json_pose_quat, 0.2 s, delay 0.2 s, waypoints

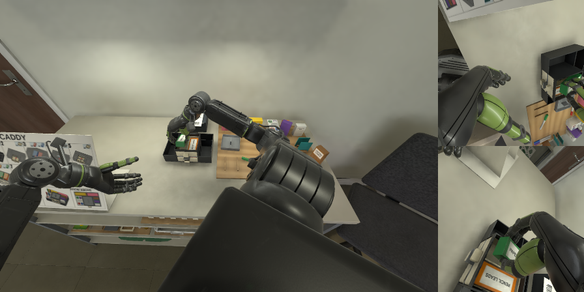R 473 -396 123, 2 -4 -100, 88 48 0, 34, tips 15 22 124, 23 71 125, 6 71 125, -10 43 56, -22 42 51. L 464 -178 178, -46 -85 -24, -28 -12 95, 96, tips 15 12 123, 21 -106 124, 4 -106 125, -13 -107 122, -28 -104 102. Base. Head -58 47. Camera 66 -71 620, 36 -58 -73, -85 -53 0
{"right": {"position": [0.473, -0.396, 0.123], "rotation": [0.020, 0.510, 0.860, -0.011], "gripper": 0.034, "thumb": [0.015, 0.022, 0.124], "index": [0.023, 0.071, 0.125], "middle": [0.006, 0.071, 0.125], "ring": [-0.010, 0.043, 0.056], "little": [-0.022, 0.042, 0.051]}, "left": {"position": [0.464, -0.178, 0.178], "rotation": [0.608, 0.743, -0.264, -0.096], "gripper": 0.096, "thumb": [0.015, 0.012, 0.123], "index": [0.021, -0.106, 0.124], "middle": [0.004, -0.106, 0.125], "ring": [-0.013, -0.107, 0.122], "little": [-0.028, -0.104, 0.102]}, "base": [0.000, 0.000, 0.000], "head": [-1.012, 0.821]}

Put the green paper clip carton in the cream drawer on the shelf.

{"right": {"position": [0.474, -0.396, 0.110], "rotation": [0.017, 0.504, 0.864, -0.014], "gripper": 0.019, "thumb": [0.018, 0.044, 0.118], "index": [0.023, 0.059, 0.123], "middle": [0.005, 0.060, 0.122], "ring": [-0.010, 0.044, 0.056], "little": [-0.021, 0.040, 0.053]}, "left": {"position": [0.464, -0.177, 0.178], "rotation": [0.607, 0.744, -0.263, -0.096]}, "head": [-1.004, 0.821]}
